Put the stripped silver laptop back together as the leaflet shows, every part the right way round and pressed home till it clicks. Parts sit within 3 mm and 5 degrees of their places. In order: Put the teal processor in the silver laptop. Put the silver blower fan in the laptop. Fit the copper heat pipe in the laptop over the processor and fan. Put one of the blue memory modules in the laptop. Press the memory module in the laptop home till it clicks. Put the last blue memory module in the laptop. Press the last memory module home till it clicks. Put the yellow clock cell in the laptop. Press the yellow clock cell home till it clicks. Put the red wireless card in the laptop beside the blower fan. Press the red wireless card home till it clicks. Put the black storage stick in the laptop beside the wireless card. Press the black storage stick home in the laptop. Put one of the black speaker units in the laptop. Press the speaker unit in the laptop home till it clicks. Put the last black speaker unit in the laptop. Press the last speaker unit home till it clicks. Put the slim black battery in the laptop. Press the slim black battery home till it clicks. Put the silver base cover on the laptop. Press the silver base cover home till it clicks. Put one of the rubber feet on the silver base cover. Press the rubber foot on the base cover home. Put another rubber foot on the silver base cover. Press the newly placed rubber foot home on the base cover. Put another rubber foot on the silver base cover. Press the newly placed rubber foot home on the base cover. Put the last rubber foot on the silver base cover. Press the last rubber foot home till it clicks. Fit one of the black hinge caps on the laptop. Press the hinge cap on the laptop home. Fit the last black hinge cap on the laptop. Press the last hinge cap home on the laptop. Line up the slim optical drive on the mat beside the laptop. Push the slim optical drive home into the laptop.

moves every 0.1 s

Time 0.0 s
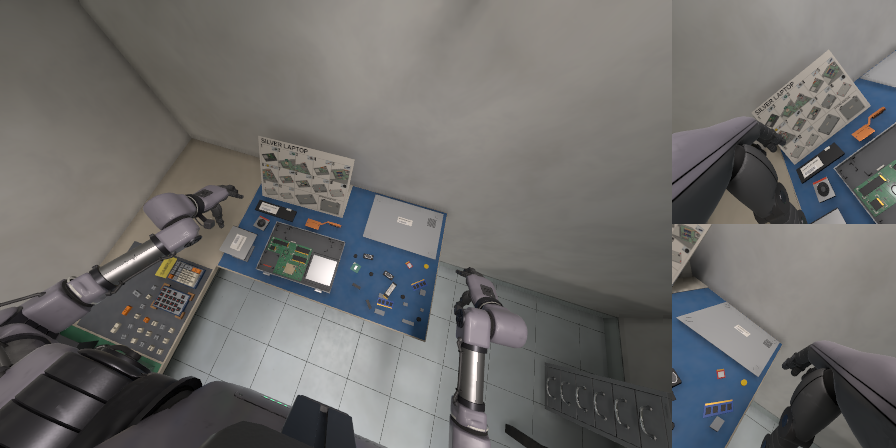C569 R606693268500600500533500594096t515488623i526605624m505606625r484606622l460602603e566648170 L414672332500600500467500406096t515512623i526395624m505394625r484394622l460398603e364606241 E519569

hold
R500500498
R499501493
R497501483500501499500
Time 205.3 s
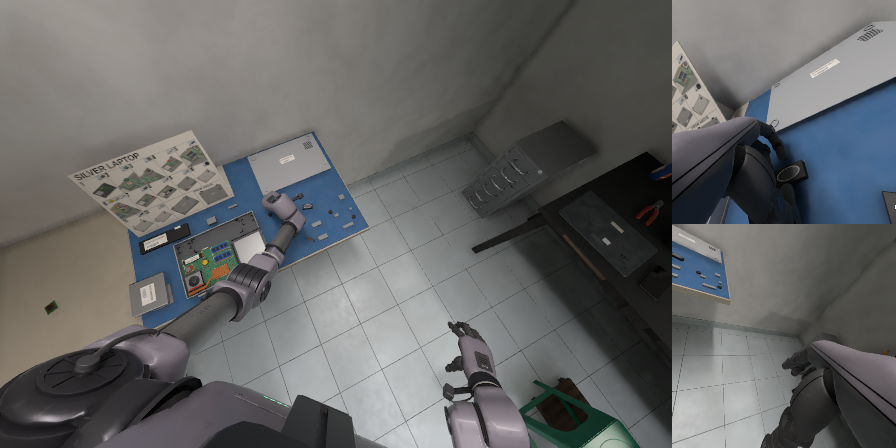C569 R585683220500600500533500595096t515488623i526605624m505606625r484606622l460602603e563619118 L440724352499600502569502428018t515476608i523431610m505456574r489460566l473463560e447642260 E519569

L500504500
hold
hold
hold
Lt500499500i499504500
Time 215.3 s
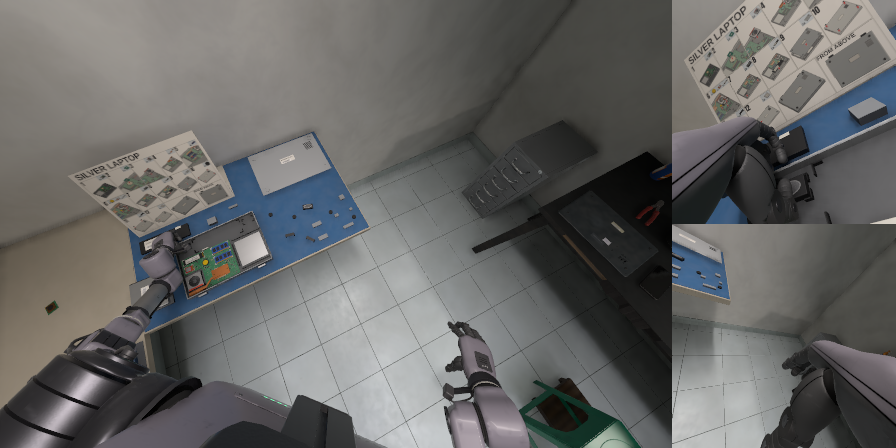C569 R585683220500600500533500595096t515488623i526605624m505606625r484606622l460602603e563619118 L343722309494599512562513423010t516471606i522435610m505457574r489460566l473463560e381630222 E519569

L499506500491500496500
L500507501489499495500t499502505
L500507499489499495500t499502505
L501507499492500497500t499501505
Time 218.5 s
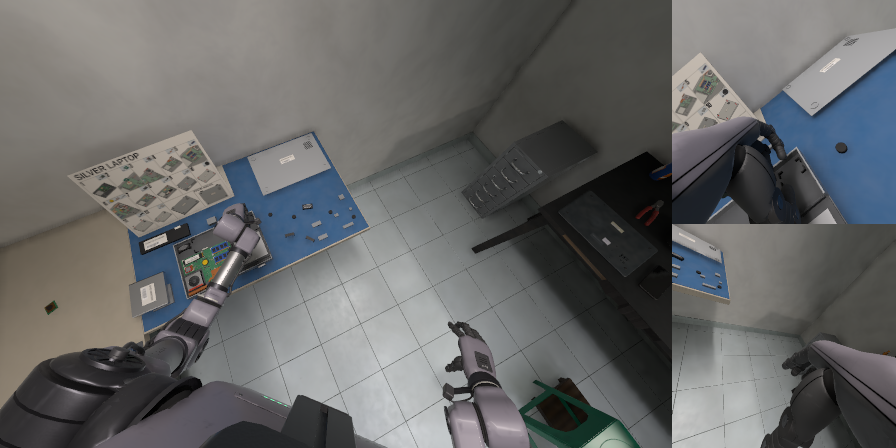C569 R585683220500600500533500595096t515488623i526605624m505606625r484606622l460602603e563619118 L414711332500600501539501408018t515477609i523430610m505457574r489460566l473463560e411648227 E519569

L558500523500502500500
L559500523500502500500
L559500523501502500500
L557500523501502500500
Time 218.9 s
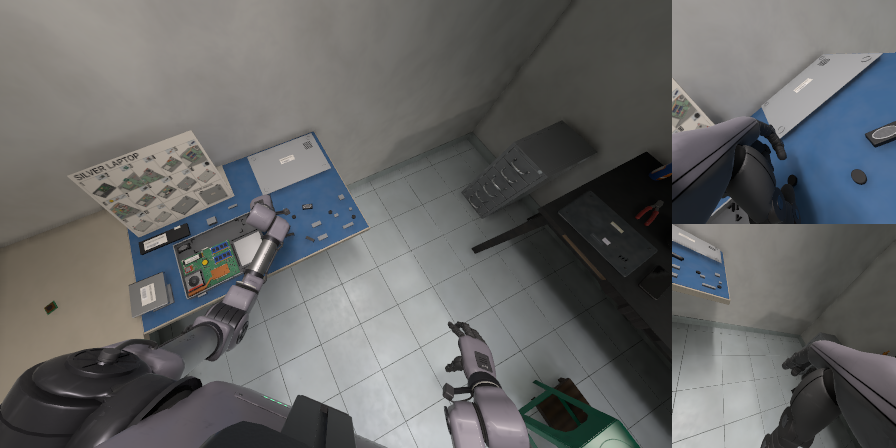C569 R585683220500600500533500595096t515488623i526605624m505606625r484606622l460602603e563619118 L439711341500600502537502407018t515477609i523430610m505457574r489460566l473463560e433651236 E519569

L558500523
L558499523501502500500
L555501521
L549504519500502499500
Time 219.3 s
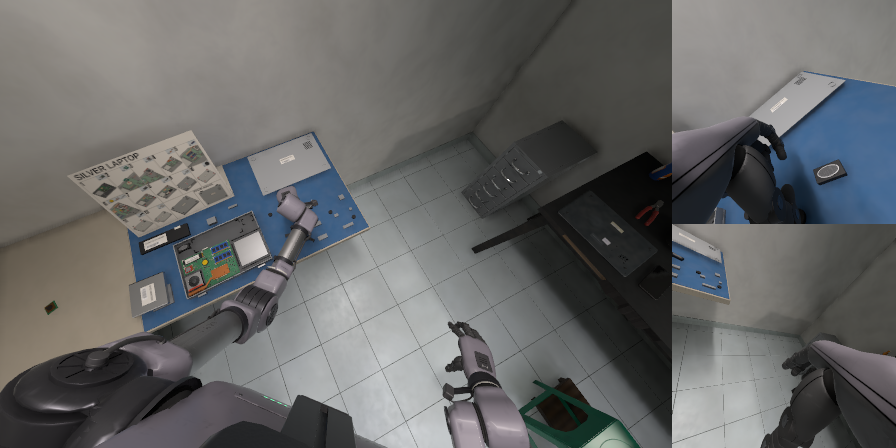C569 R585683220500600500533500595096t515488623i526605624m505606625r484606622l460602603e563619118 L459711349499600502535503406018t515477609i523430610m505457574r489460566l473463560e451647247 E519569

L534511513
L518516507
L506514502
hold
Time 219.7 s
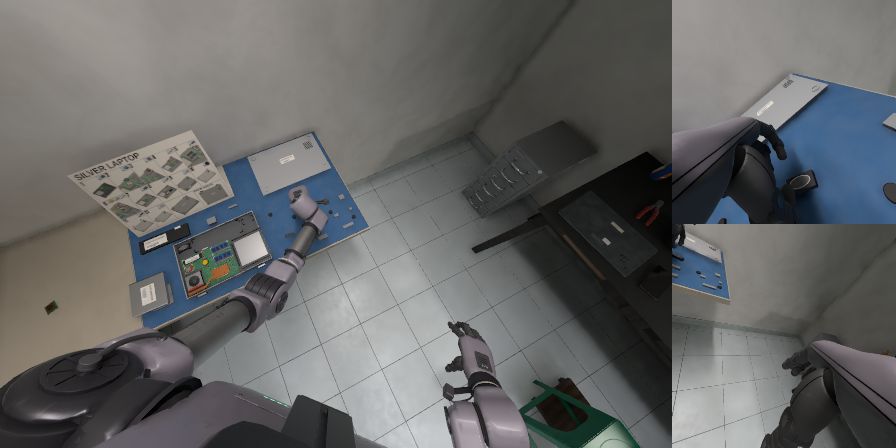C569 R585683220500600500533500595096t515488623i526605624m505606625r484606622l460602603e563619118 L469716353500600502534502406018t515477609i523430610m505457574r489460566l473463560e458644254 E519569

L500500500501500500500
hold
hold
L499510500
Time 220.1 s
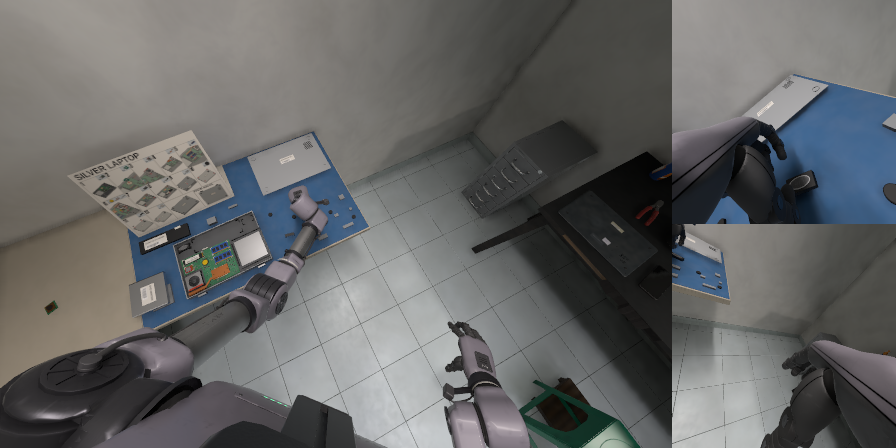C569 R585683220500600500533500595096t515488623i526605624m505606625r484606622l460602603e563619118 L469716353500600503534503406018t515477609i523430610m505457574r489460566l473463560e458644253 E519569

L499519499
L499522499
L500518500500501500500
L500513501
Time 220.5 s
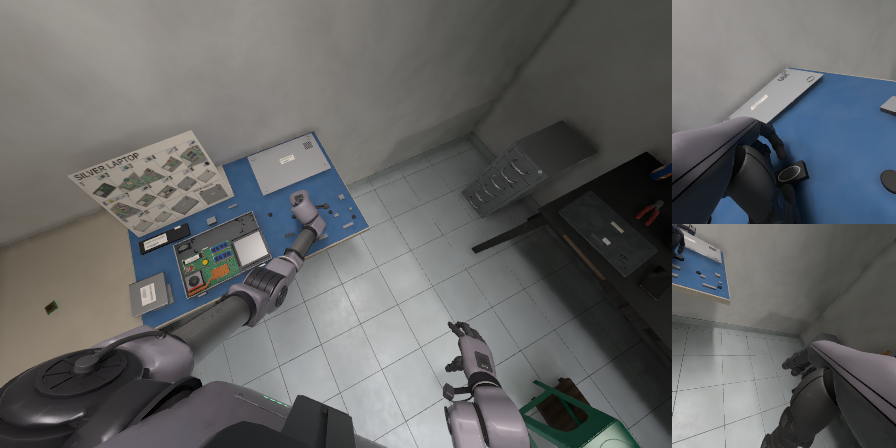C569 R585683220500600500533500595096t515488623i526605624m505606625r484606622l460602603e563619118 L469724353500600502533502406018t515477609i523430610m505457574r489460566l473463560e458642257 E519569

L500508501
L499504500
hold
L500500500
hold
Li500502500
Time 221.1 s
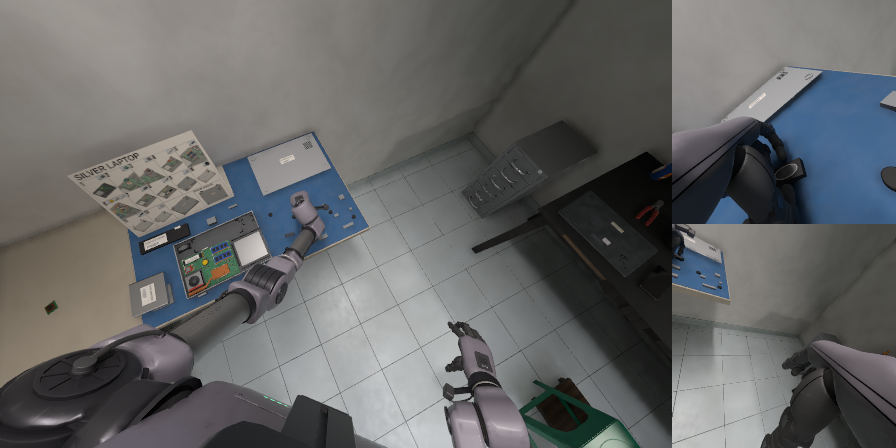C569 R585683220500600500533500595096t515488623i526605624m505606625r484606622l460602603e563619118 L469726353500600502533502406018t515477609i523430610m505457574r489460566l473463560e458641259 E519569

Lt500497500i499505500
hold
Lt500497500i499505500
Lt500497500i499505500
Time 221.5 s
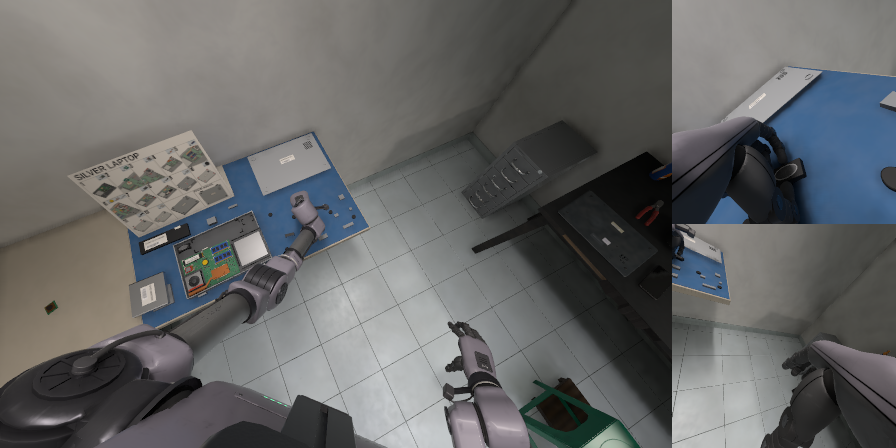C569 R585683220500600500533500595096t515488623i526605624m505606625r484606622l460602603e563619118 L469726353500600502533502406012t515473609i522437610m505457574r489460566l473463560e458641259 E519569

Li499505500
Lt500497500i499505500
Lt500501499i500501499
Lt501498498i500503498m500500499r500500499l500500499
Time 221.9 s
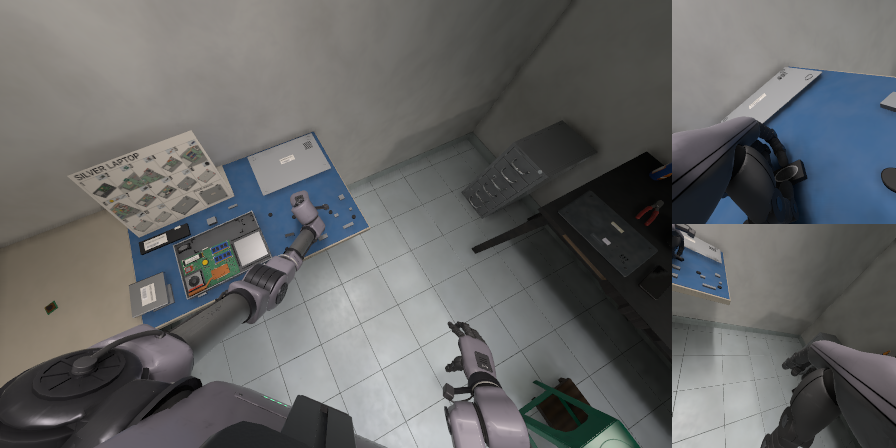C569 R585683220500600500533500595096t515488623i526605624m505606625r484606622l460602603e563619118 L469726353500600503533502406009t515473609i522440610m505457574r489460566l473463560e458641259 E519569

Lt501497498m500500497r500500497l500500498
Lt501495498i500504498l500500497
L500498500m500500497r500500497
L500495500i499505498m500500497r500499498l500500498
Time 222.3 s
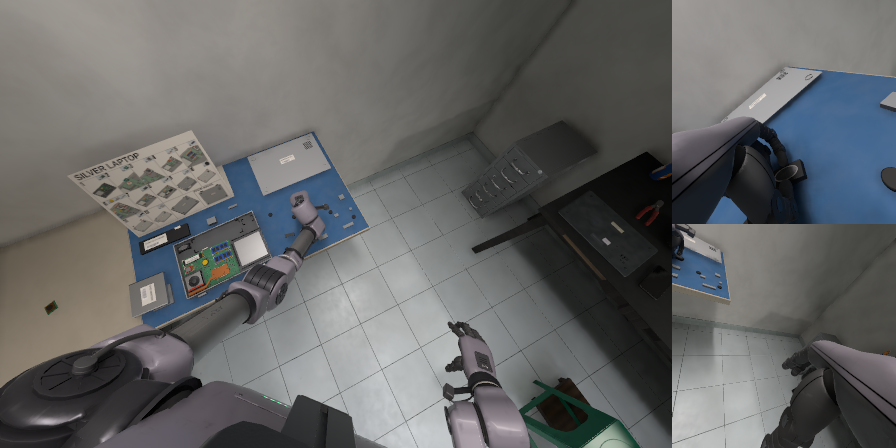C569 R585683220500600500533500595096t515488623i526605624m505606625r484606622l460602603e563619118 L469725353500600503533502406008t515472608i522440609m505457570r489460562l473463557e458641258 E519569

L500490500t500496499m500500497r500499498l500499498
L500487500r500499498
L500483500
L500483500
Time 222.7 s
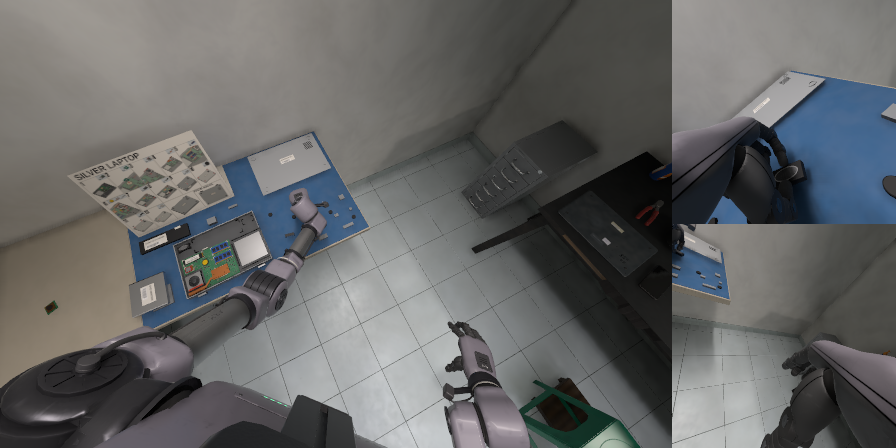C569 R585683220500600500533500595096t515488623i526605624m505606625r484606622l460602603e563619118 L469719353500600503533502406008t515472608i522440610m505457568r488459560l473462555e458643255 E519569

L500488500t501494498i499506497m500499498r500500499l500499499
hold
Lt501492498i499507497m500500497r500499498l500499498
hold
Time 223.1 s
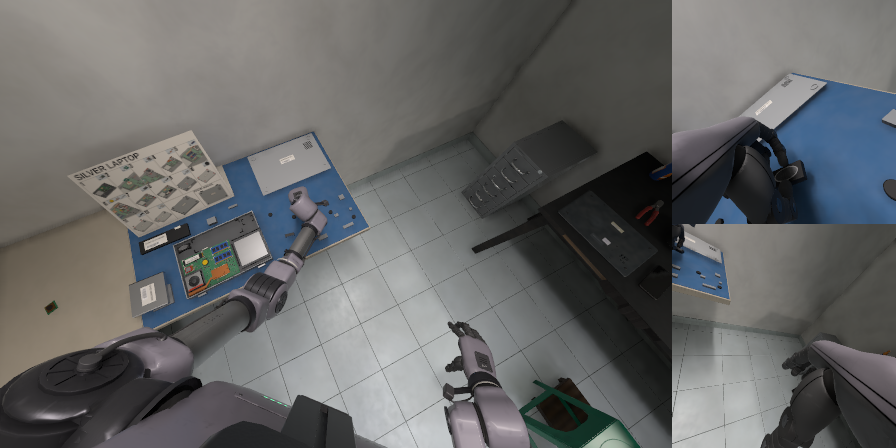C569 R585683220500600500533500595096t515488623i526605624m505606625r484606622l460602603e563619118 L469717353500600502533502406008t515471608i522440610m505456565r488458558l472461553e457644254 E519569

L499498500m500499498r500499498l500499498
L496490499500499501500
L489482497501498501500
L475484493503496502500
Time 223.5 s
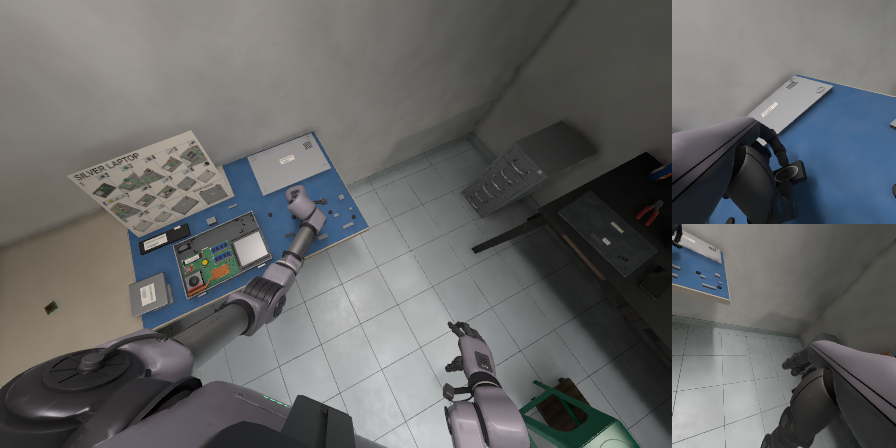C569 R585683220500600500533500595096t515488623i526605624m505606625r484606622l460602603e563619118 L466712352499600504535504406009t515471609i522440610m505455564r488458557l472460552e457645251 E519569

L459492488505494503500
L447497485507492503500
L441499483509491503500
L440500483509490503500
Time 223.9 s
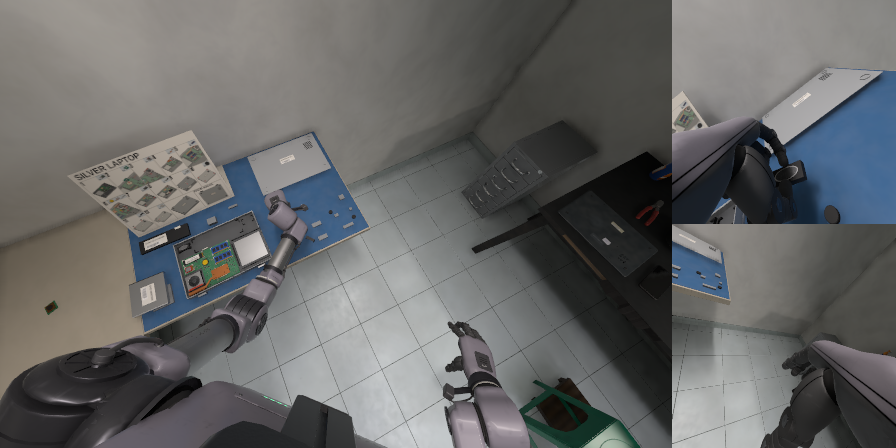C569 R585683220500600500533500595096t515488623i526605624m505606625r484606622l460602603e563619118 L444711346494599514545515412009t515471609i522440610m505455564r488458557l472460552e445650241 E519569

L439501483509490502500i500508495m500500499r500499499l500500499
L439501483509491502500
L440501483509491502500
L443502484509491502500
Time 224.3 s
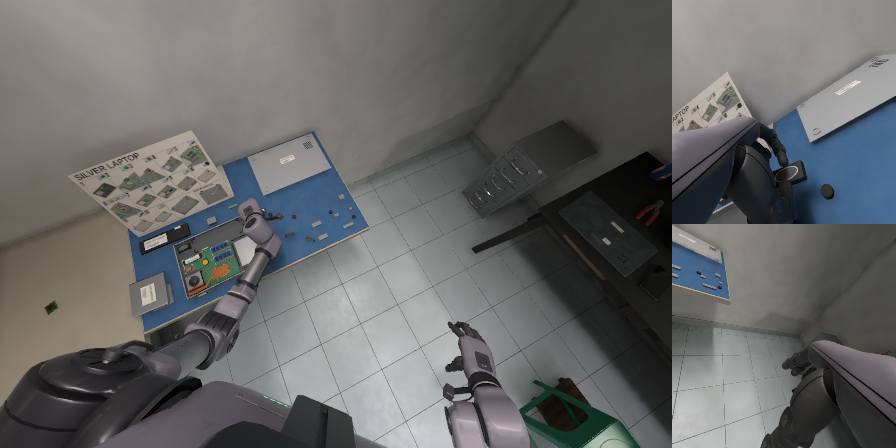C569 R585683220500600500533500595096t515488623i526605624m505606625r484606622l460602603e563619118 L419711340489596525556527421009t515471609i522440610m505455563r488457556l472460551e428651231 E519569

L448505486508492502500
L464512490506495501500
L480517494503497501500
L493513497501498500500
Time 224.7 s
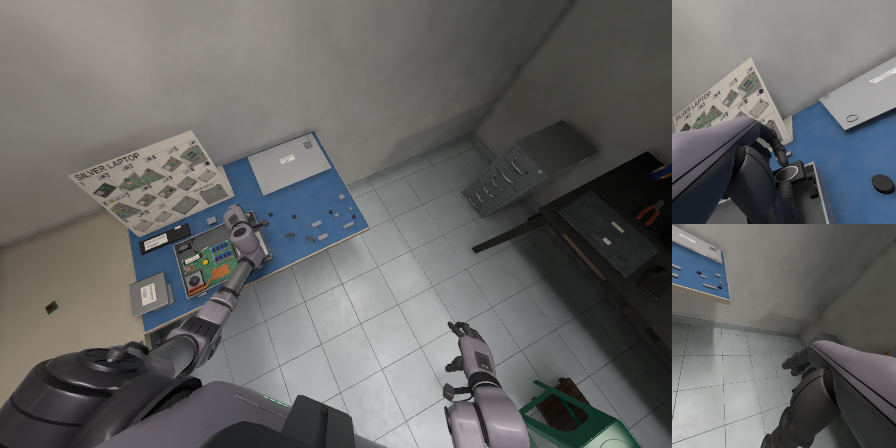C569 R585683220500600500533500595096t515488623i526605624m505606625r484606622l460602603e563619118 L406716337486594531560533427009t515471609i522440610m505455563r488457556l472460551e418650228 E519569

hold
hold
hold
L500506501
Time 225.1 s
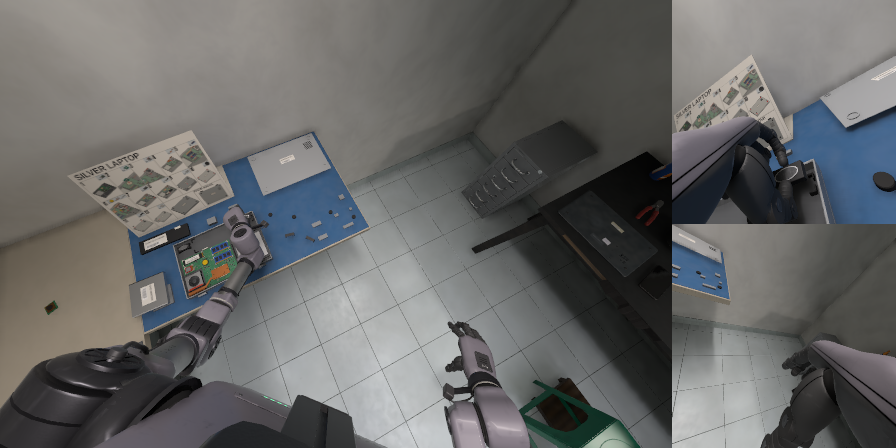C569 R585683220500600500533500595096t515488623i526605624m505606625r484606622l460602603e563619118 L405716336486594531561533428009t515471609i522440610m505455563r488457556l472460551e418650229 E519569

L500511501
L501512500
L501509500
L500506499
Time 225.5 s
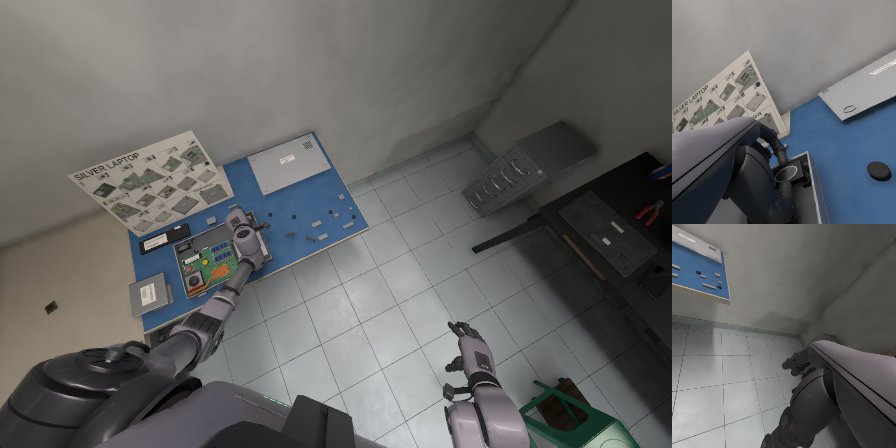C569 R585683220500600500533500595096t515488623i526605624m505606625r484606622l460602603e563619118 L405721337486594531561533428009t514471609i522440610m505455563r488457556l472460551e419650231 E519569

L500504499
L501502499
L502502498
hold
hold
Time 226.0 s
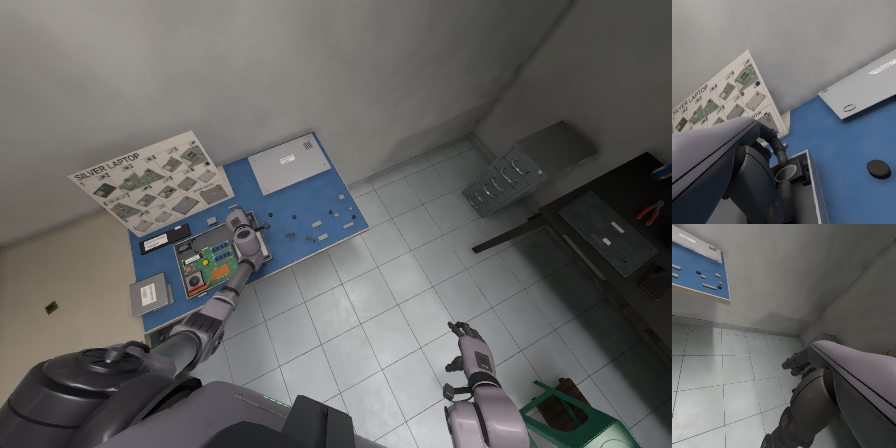C569 R585683220500600500533500595096t515488623i526605624m505606625r484606622l460602603e563619118 L405721336486594531561533428008t514471608i522440610m505455563r488457556l472460551e419650231 E519569

hold
Lt501497499i499505498
Lt500501500i500501500
Li500499500
hold
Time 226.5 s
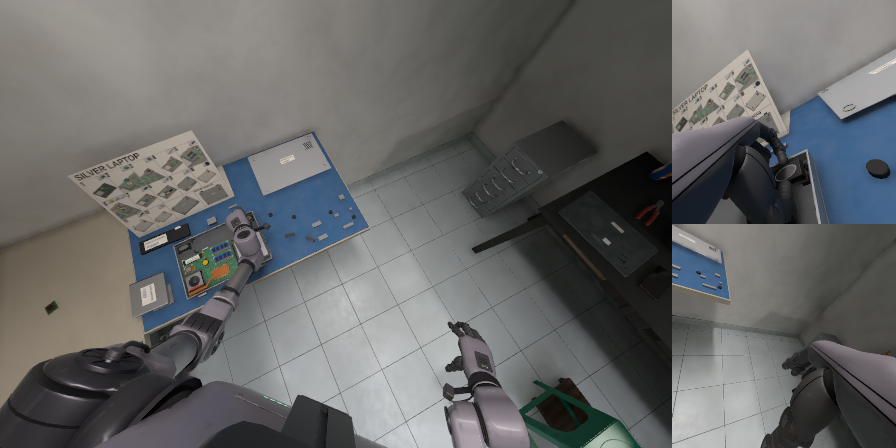C569 R585683220500600500533500595096t515488623i526605624m505606625r484606622l460602603e563619118 L405721336486594531561533428009t514471608i522439610m505455563r488457556l472460551e419650231 E519569

Lt500502500i500499500
Li500499500
L500499500t500503500i500496500m500501505r500502504l500501503
Lt501501500m500502507r500501505l501502505
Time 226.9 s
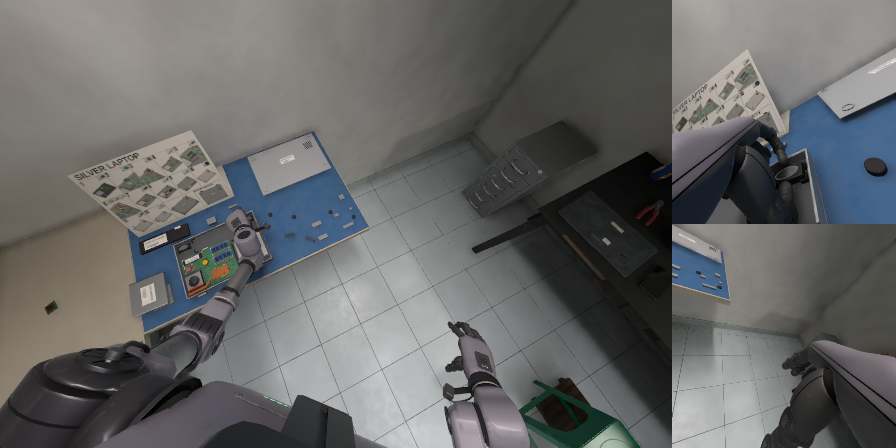C569 R585683220500600500533500595096t515488623i526605624m505606625r484606622l460602603e563619118 L406721336486594531561533428013t514474608i522436610m505456566r488458558l472461552e419650231 E519569

Lt501500500m500502508r500501505l501502506
Lm500500506r500501505l500501505
Lr500501504
Lm500499502r500501504l500500502
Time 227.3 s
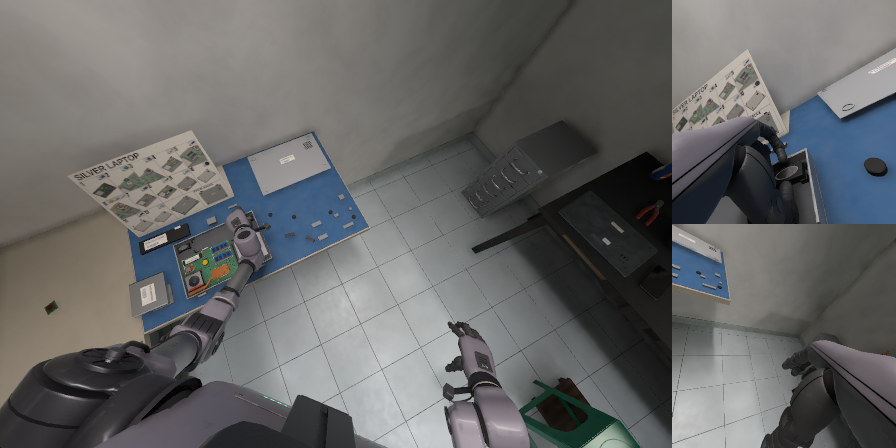C569 R585683220500600500533500595096t515488623i526605624m505606625r484606622l460602603e563619118 L406721336486594531561533428013t515473608i523434610m505456573r489459564l473462558e419650231 E519569

L500500499r500501502
L501500498m500500501
L501498497
L501494498
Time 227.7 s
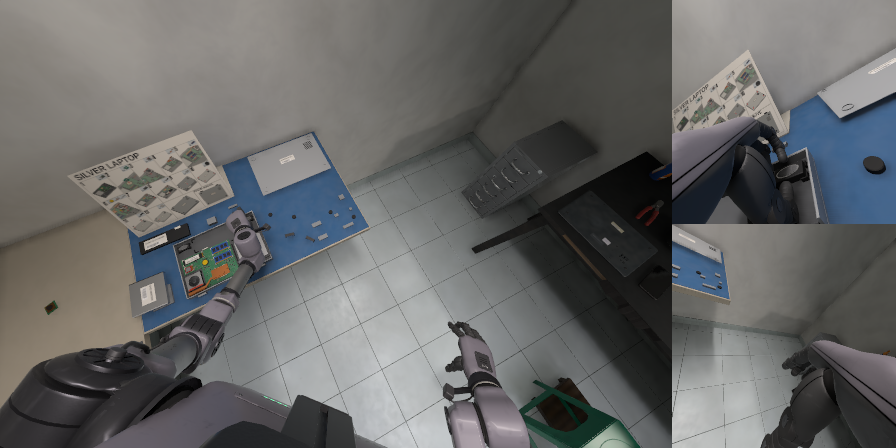C569 R585683220500600500533500595096t515488623i526605624m505606625r484606622l460602603e563619118 L406721335486594531561533428013t515473608i523434610m505456574r489460566l473462559e419650230 E519569

L501493499
L500495500
hold
hold
hold
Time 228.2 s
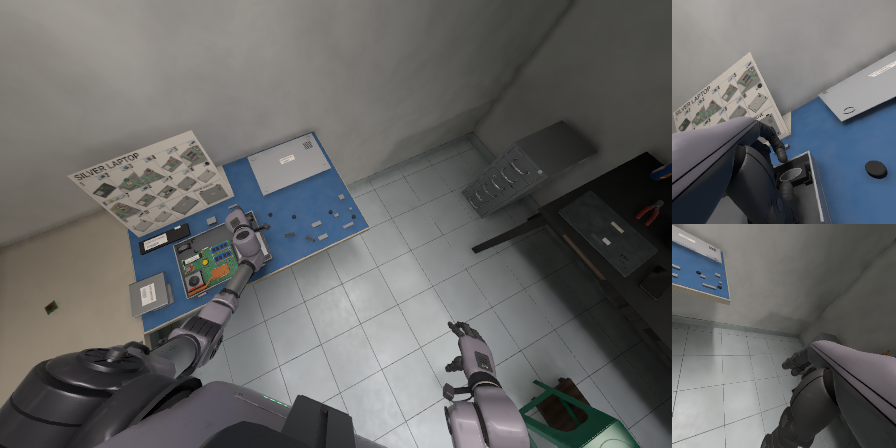C569 R585683220500600500533500595096t515488623i526605624m505606625r484606622l460602603e563619118 L406719335486594531561533428013t515473608i523434610m505456574r489460566l473462559e419650228 E519569

L497500506495499498500
L494501511490499496500
L492500516488500495500
L492501513488500495500
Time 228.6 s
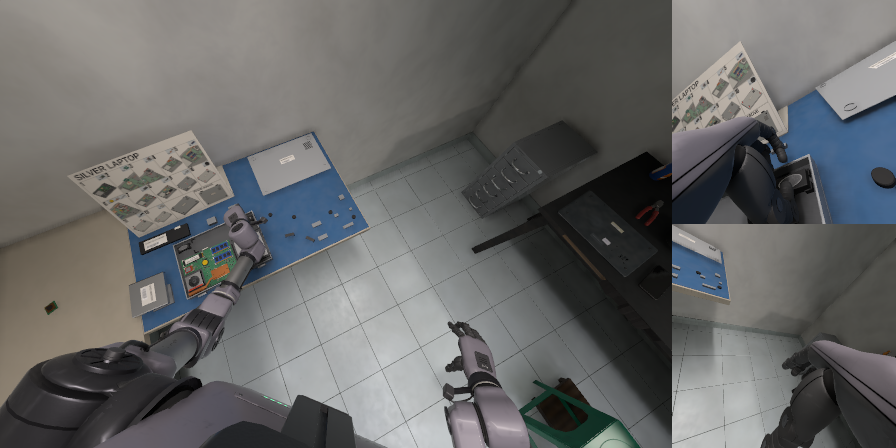C569 R585683220500600500533500595096t515488623i526605624m505606625r484606622l460602603e563619118 L404720338490597521563522425013t515473608i523434610m505456574r489460566l473462559e419649234 E519569

L495504508491500497500
L499507504495500498500
L501508501
L500508500
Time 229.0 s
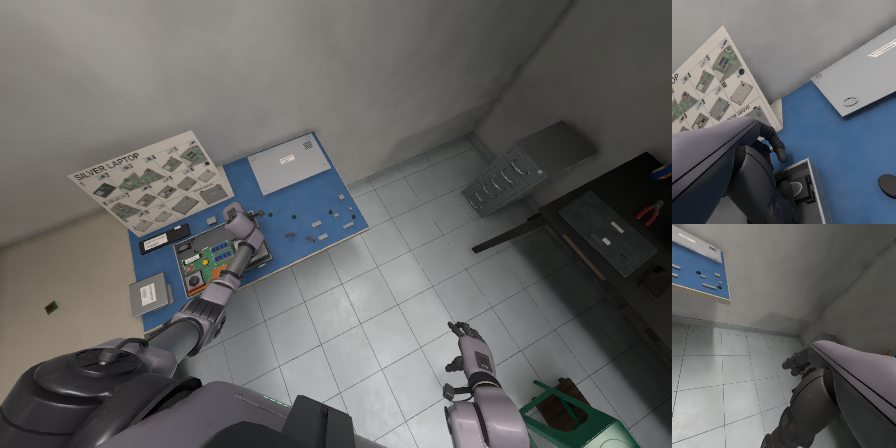C569 R585683220500600500533500595096t515488623i526605624m505606625r484606622l460602603e563619118 L403721341494599512563514424013t515473608i523434610m505456574r489460566l473462559e419648239 E519569

L500507499
Lt501500502
hold
Lt502500503
L500504499t502500504
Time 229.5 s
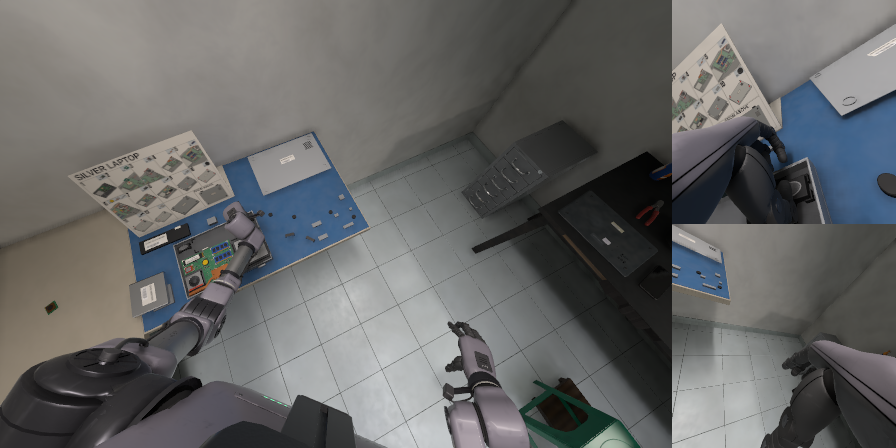C569 R585683220500600500533500595096t515488623i526605624m505606625r484606622l460602603e563619118 L403722341494599512563513423012t515473606i523434610m505456574r489460566l473462559e419648240 E519569

L499496499
L500486499t502501504
L500474500
L499467500t499500499
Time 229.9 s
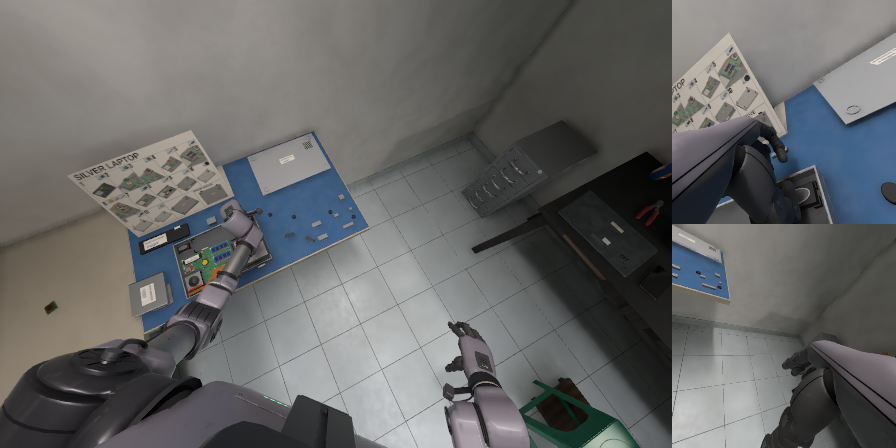C569 R585683220500600500533500595096t515488623i526605624m505606625r484606622l460602603e563619118 L403714340494599512563513424013t517473610i523434610m505456574r489460566l473462559e417648237 E519569

L499469501
L500476500
L501486500
hold
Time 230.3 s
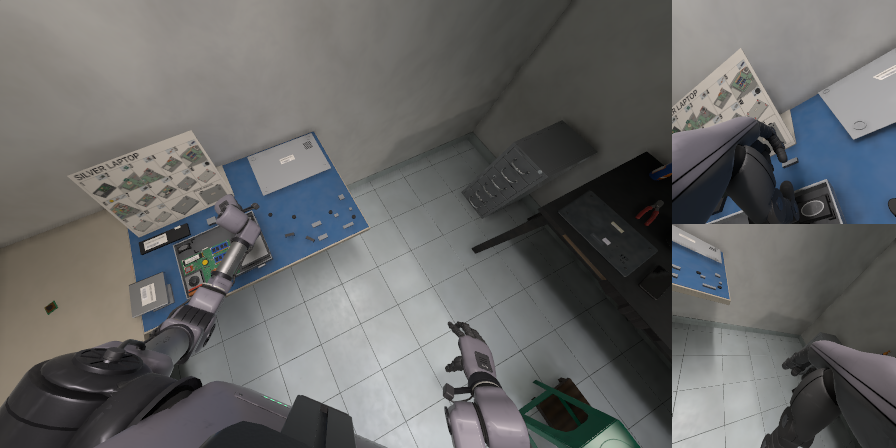C569 R585683220500600500533500595096t515488623i526605624m505606625r484606622l460602603e563619118 L403706340494599512563514424012t516473609i523434610m505456574r489460566l473462559e414648235 E519569

hold
L500500500
hold
Lt500503503i500496505
Lt499513512i501484514
Lt499526515i502470514
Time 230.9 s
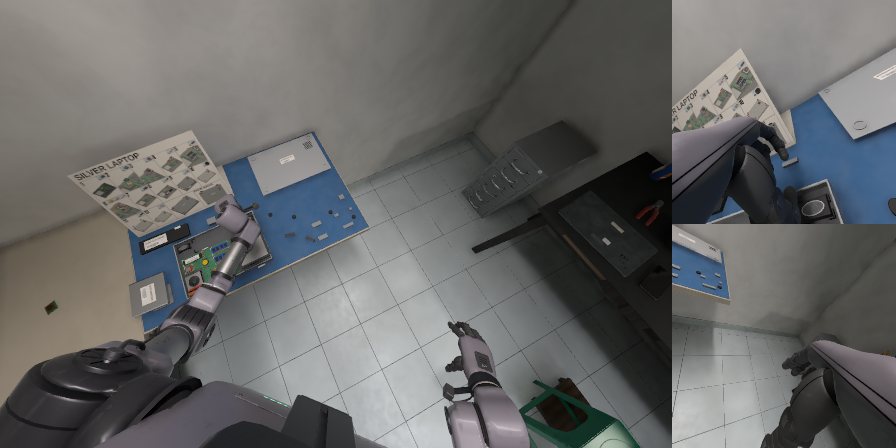C569 R585683220500600500533500595096t515488623i526605624m505606625r484606622l460602603e563619118 L403706340494599512563514424027t515481618i523422622m505456574r489460566l473462559e414648235 E519569

Lt500532510i502471508
Lt501524502i502480500
hold
Lt500505499
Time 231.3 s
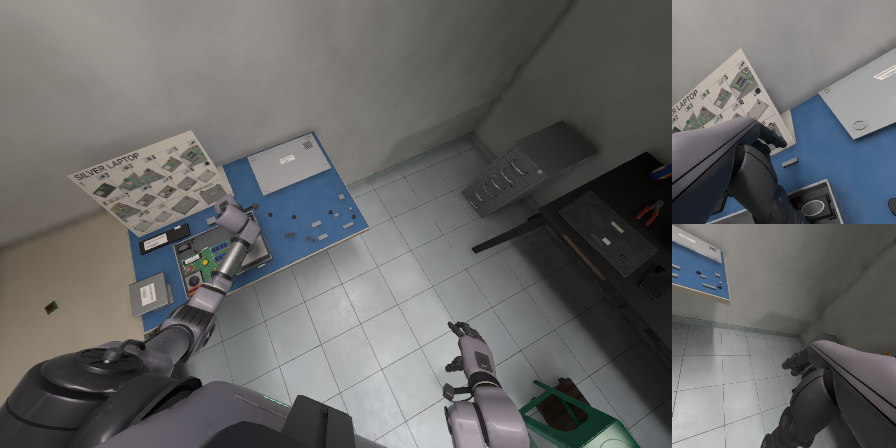C569 R585683220500600500533500595096t515488623i526605624m505606625r484606622l460602603e563619118 L403706340494599512563514424067t515510623i525399626m505456574r489460566l473462559e414648235 E519569

hold
Lt500499500i500498499
L500497494t500491501i500501499
L501492485t500488501i500504499
L503490472t500488501i500505499
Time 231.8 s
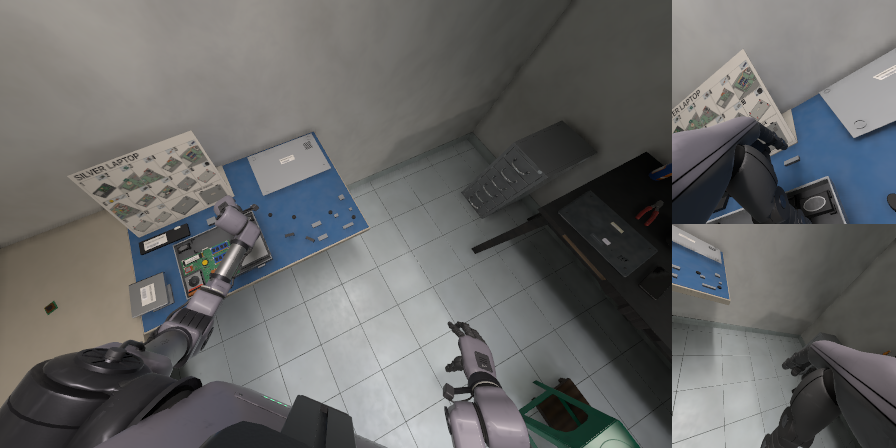C569 R585683220500600500533500595096t515488623i526605624m505606625r484606622l460602603e563619118 L403704338493599512563514424058t515503624i525403627m505456574r489460566l473462559e412648232 E519569

L504492462t500494500i500506498
L504495460t500495500i500502499
L503497465i500504500
L503497479t500496500i500505500
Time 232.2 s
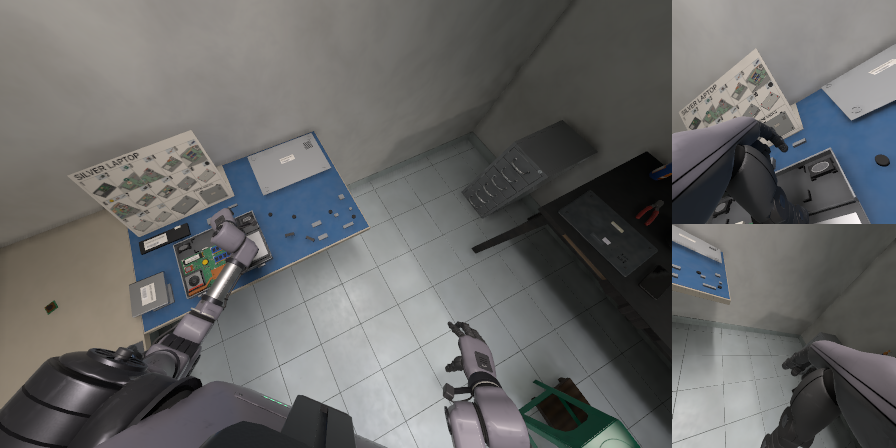C569 R585683220500600500533500595096t515488623i526605624m505606625r484606622l460602603e563619118 L405702322493599513563514424048t515496624i525409625m505456574r489460566l473462559e408647218 E519569

L501499491t500490500i499511500m500500498r500500498l500500499
Lt500498500i500502500m500501500r500500501l500500501
Lt500503500i500498500m500500501r500500501l500500501
Lm500500501
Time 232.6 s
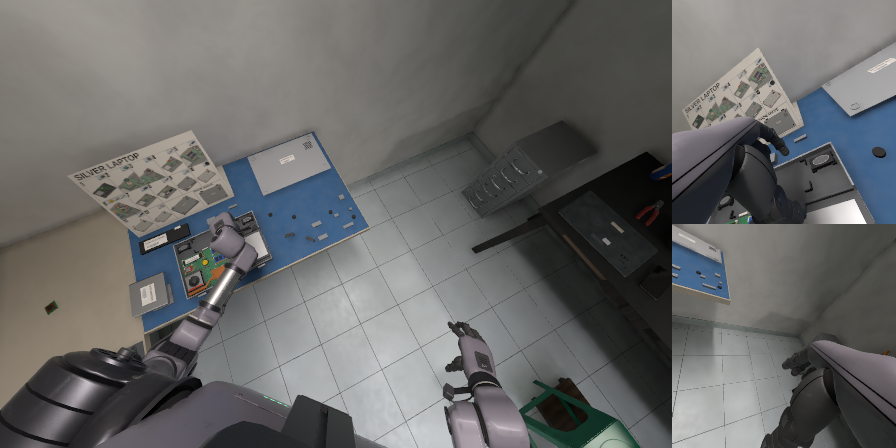C569 R585683220500600500533500595096t515488623i526605624m505606625r484606622l460602603e563619118 L405701320494599512563514424041t515492624i524414626m505457574r489460566l473462560e407646215 E519569

B500503500
B500514500
B500530499
B501545499
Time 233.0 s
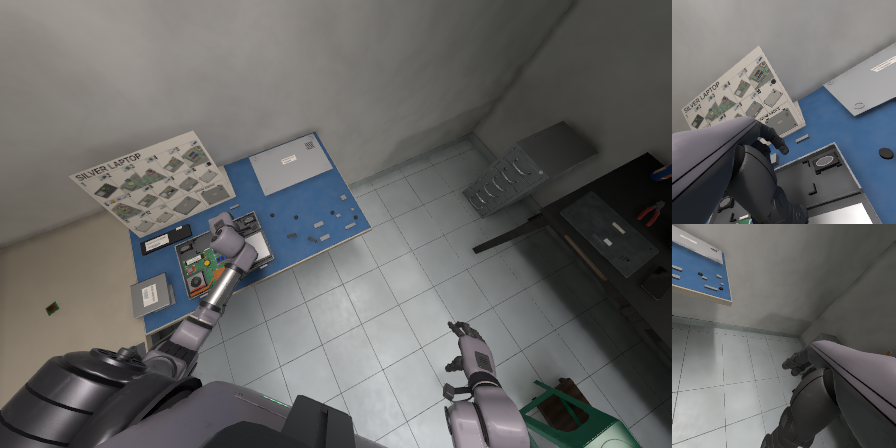C569 R583683226500600500532500595096t515488623i526605624m505606625r484606622l460602603e559620126 L403702326494599512564513424045t515495624i524413625m505457574r489460566l473462560e403647222 E519569

B501555499
B501558499
B500553499
B500542499
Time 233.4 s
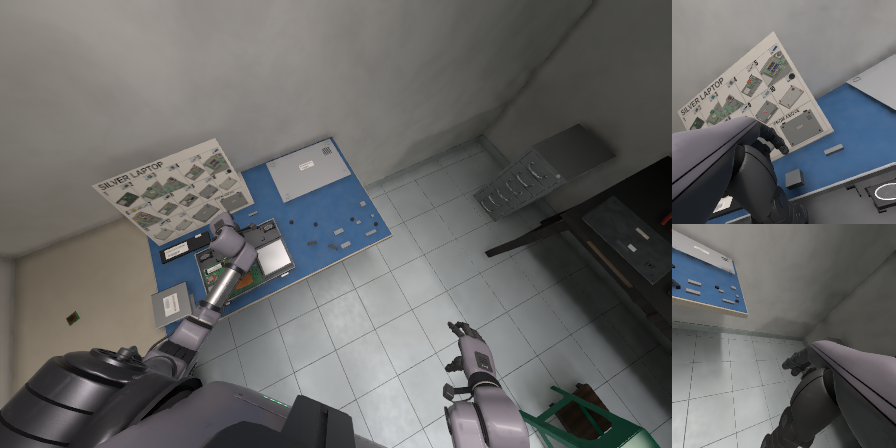C568 R582683224500600500532500595096t515488623i526605624m505606625r484606622l460602603e561619122 L402701324493599512563514424045t515495624i524413625m505457574r489460566l473462560e404646219 E519569

B500527499
hold
hold
hold
